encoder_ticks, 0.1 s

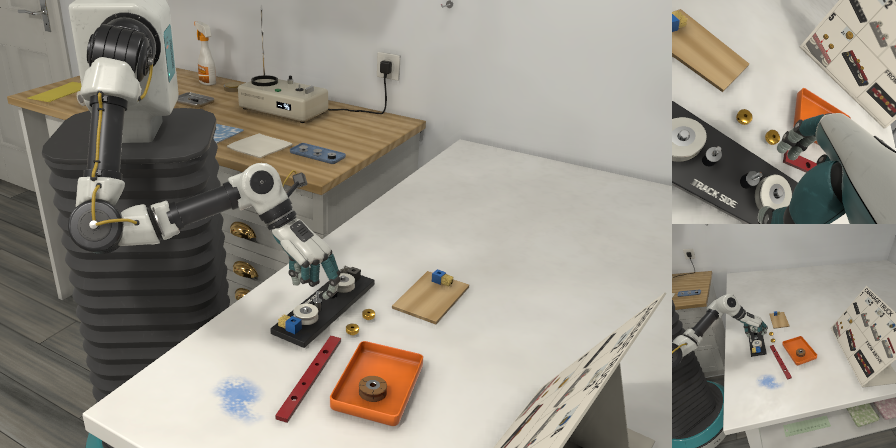R joints -13 34 122 5 -80 52, 371 -397 81, 1 0 -100, 82 -58 0, 59, tips 15 10 124, 24 83 125, 7 84 125, -10 40 66, -21 39 59. Torso joints 443. Base. Camera 364 -1542 825, 4 88 -47, 100 -4 1
1897,2438,3435,2102,1137,2643,59,15,10,124,24,83,125,7,84,125,-10,40,66,-21,39,59,443,0,0,2048

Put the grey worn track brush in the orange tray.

1979,2297,3409,2016,1088,2536,59,15,10,124,24,83,125,7,84,125,-10,40,66,-21,39,59,443,0,0,2048
